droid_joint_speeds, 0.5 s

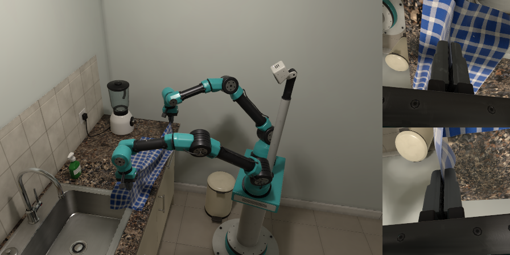R joints -31 46 72 -16 78 -63, 653 22 1093, -9 -2 -100, 98 18 -9, 2. L joints 22 40 55 -20 86 82, 626 632 1055, -14 -3 -99, 97 18 -14, 2. Camera 13 1561 2135, 26 -80 -55, -94 -34 5

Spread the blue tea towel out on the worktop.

[0.09, 0.44, -0.79, -0.03, 0.27, -0.18, 1.00, 0.01, 0.23, -0.34, 0.00, 0.11, -0.05, 1.00]
